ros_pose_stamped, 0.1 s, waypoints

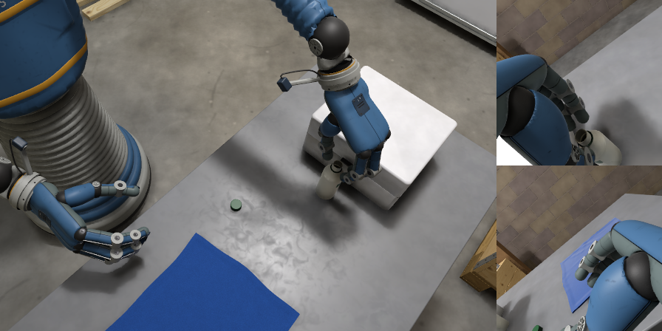R 718 -94 105, 47 81 -34, 87 -50 0, 88, tips 27 18 198, 37 131 200, 7 132 200, -22 133 194. L 999 326 156, -1 0 -100, -100 9 1, 43, tips 27 -40 198, 42 -109 199, 11 -109 199, -18 -65 107. Camera 1142 -228 993, -31 40 -86, 74 67 5
right_pose: {position: {x: 0.7181, y: -0.0941, z: 0.1053}, orientation: {x: -0.710, y: -0.408, z: -0.496, w: 0.288}}
right_gripper: {position: 0.0880}
right_thumb: {thumb_x: 0.0267, thumb_y: 0.0178, thumb_z: 0.1981}
right_index: {index_x: 0.0369, index_y: 0.1315, index_z: 0.1996}
right_middle: {middle_x: 0.0071, middle_y: 0.1320, middle_z: 0.1996}
right_ring: {ring_x: -0.0219, ring_y: 0.1328, ring_z: 0.1937}
left_pose: {position: {x: 0.9988, y: 0.3260, z: 0.1557}, orientation: {x: 0.676, y: -0.737, z: -0.002, w: 0.002}}
left_gripper: {position: 0.0428}
left_thumb: {thumb_x: 0.0266, thumb_y: -0.0401, thumb_z: 0.1980}
left_index: {index_x: 0.0416, index_y: -0.1089, index_z: 0.1995}
left_middle: {middle_x: 0.0111, middle_y: -0.1086, middle_z: 0.1993}
left_ring: {ring_x: -0.0183, ring_y: -0.0646, ring_z: 0.1069}

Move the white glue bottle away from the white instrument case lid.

right_pose: {position: {x: 0.7180, y: -0.0944, z: 0.1053}, orientation: {x: -0.710, y: -0.408, z: -0.496, w: 0.289}}
right_gripper: {position: 0.0878}
right_thumb: {thumb_x: 0.0268, thumb_y: 0.0175, thumb_z: 0.1981}
right_index: {index_x: 0.0369, index_y: 0.1317, index_z: 0.1996}
right_middle: {middle_x: 0.0071, middle_y: 0.1313, middle_z: 0.1996}
right_ring: {ring_x: -0.0219, ring_y: 0.1324, ring_z: 0.1937}
left_pose: {position: {x: 0.9991, y: 0.3259, z: 0.1493}, orientation: {x: 0.677, y: -0.736, z: -0.001, w: -0.001}}
left_gripper: {position: 0.0387}
left_thumb: {thumb_x: 0.0266, thumb_y: -0.0451, thumb_z: 0.1970}
left_index: {index_x: 0.0416, index_y: -0.1069, index_z: 0.1985}
left_middle: {middle_x: 0.0111, middle_y: -0.1066, middle_z: 0.1983}
left_ring: {ring_x: -0.0183, ring_y: -0.0646, ring_z: 0.1049}
